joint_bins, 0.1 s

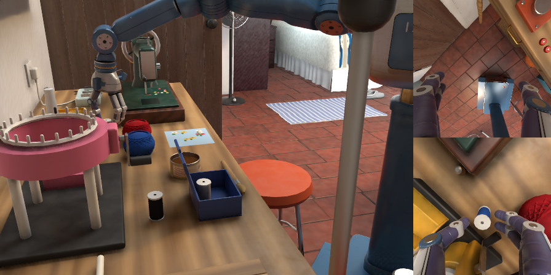R joints 134 74 46 -49 -61 -140, 369 -795 56, 2 -11 -99, -9 99 -11, 44, tips 0 -31 146, 12 30 147, -12 30 147. L joints 131 0 64 0 -66 90, 659 225 204, 0 0 -100, 0 -100 0, 126, tips 0 75 145, 12 -74 147, -12 -74 147. Torso joints 678. Camera 1126 38 424, -78 -50 -37, -53 85 -2

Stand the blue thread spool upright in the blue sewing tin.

127 128 128 129 129 128 89 128 128 128 128 128 128 128 128 128 128 128 128 128 128 128 255 128 128 128 128 128 128 128 128 128 128
